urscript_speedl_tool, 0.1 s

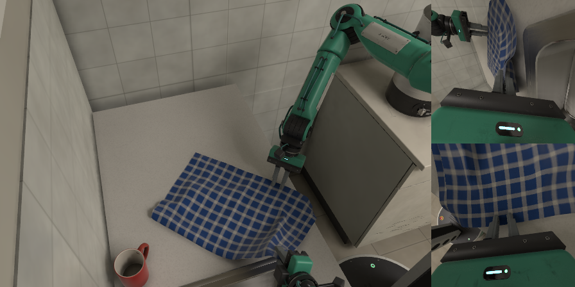R 216 955 664, -20 90 -38, -90 -1 44, 18. L 175 881 391, -21 51 84, -22 81 -55, 3. Camera 973, 1 75 66, 100 -1 0

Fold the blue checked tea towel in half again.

speedl(in_tool([0.014, 0.018, 0.007, 0.00, 0.02, -0.04]), a=5) # right
rq_move(213) # right
speedl(in_tool([-0.006, 0.003, 0.000, 0.00, 0.00, 0.00]), a=5) # left
rq_move(244) # left
